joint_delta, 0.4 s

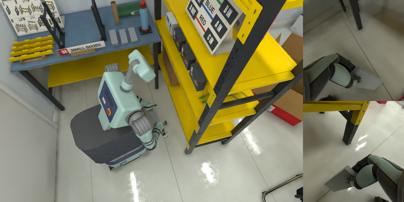R joints 31 14 -44 64 147 73 -47, 403 -147 189, 22 36 -91, 5 -93 -35, 9, tips 12 29 104, 16 50 105, 3 51 105. L joints 31 14 -43 64 146 73 -49, 405 143 190, 21 -36 -91, -7 -93 35, 9, tips 13 -28 104, 18 -49 105, 2 -50 106. Torso joints 8. Base. Camera 85 -638 1829, 20 47 -86, 89 -46 -5

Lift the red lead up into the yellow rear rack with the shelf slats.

R498502500505498501501491t503518493i500487495m500495497 L498501499505498502501491t501481493i499512496m501508497 B539503501
